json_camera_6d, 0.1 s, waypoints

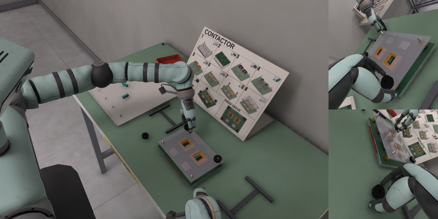R 101 304 792, 0 71 71, 24 -68 69, 26, tips 13 13 104, 13 66 106, 6 36 62. L 88 64 969, 1 71 70, -36 -65 66, 24, tips 13 -14 104, 13 -65 106, 5 -37 62. Base. Camera 1647, 0 -71 -70
{"right": {"position": [0.101, 0.304, 0.792], "rotation": [-0.971, -0.169, 0.169, 0.239, -0.685, 0.689], "gripper": 0.026, "thumb": [0.013, 0.013, 0.104], "index": [0.013, 0.066, 0.106], "middle": [0.006, 0.036, 0.062]}, "left": {"position": [0.088, 0.064, 0.969], "rotation": [-0.931, 0.262, -0.254, -0.365, -0.653, 0.664], "gripper": 0.024, "thumb": [0.013, -0.014, 0.104], "index": [0.013, -0.065, 0.106], "middle": [0.005, -0.037, 0.062]}, "base": [0.000, 0.000, 0.000]}

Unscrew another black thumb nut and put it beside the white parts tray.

{"right": {"position": [0.102, 0.304, 0.792], "rotation": [-0.971, -0.169, 0.168, 0.238, -0.684, 0.689], "gripper": 0.026, "thumb": [0.013, 0.012, 0.104], "index": [0.013, 0.066, 0.106], "middle": [0.006, 0.036, 0.061]}, "left": {"position": [0.088, 0.063, 0.969], "rotation": [-0.931, 0.261, -0.255, -0.365, -0.653, 0.664], "gripper": 0.012, "thumb": [0.012, -0.022, 0.104], "index": [0.013, -0.054, 0.106], "middle": [0.005, -0.036, 0.062]}, "base": [0.000, -0.001, 0.000]}
